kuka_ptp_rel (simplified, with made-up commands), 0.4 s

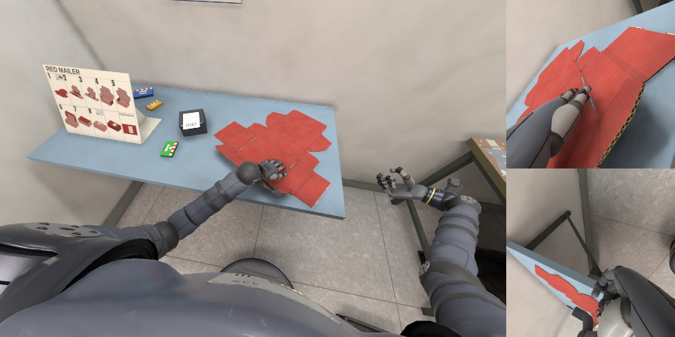R joints 29 29 20 44 85 -91 82, 597 -384 868, 47 82 31, 16 27 -95, 16, tips 17 25 106, 17 69 108, 6 43 75, -10 40 66, -21 39 60. L joints 15 15 -38 106 9 -71 13, 489 45 785, 7 4 -100, -88 48 -4, 29, tips 55 -104 74, 27 -142 98, 2 -154 101, -18 -145 97, -40 -121 87. Torso joints 706. Base. Camera 119 18 1406, 56 14 -82, 24 -97 0

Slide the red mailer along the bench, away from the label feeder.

R: PTP_REL {A1 0.03, A2 0.01, A3 -0.01, A4 -0.08, A5 0.00, A6 -0.01, A7 -0.04}
R: GRIP(16.7)
L: PTP_REL {A1 -0.12, A2 -0.71, A3 -0.56, A4 0.15, A5 -0.91, A6 -0.43, A7 0.51}
L: GRIP(14.5)
L: SET_index({index_x 0.6, index_y -0.9, index_z -1.0})
L: SET_middle({middle_x 1.3, middle_y 0.2, middle_z 0.3})
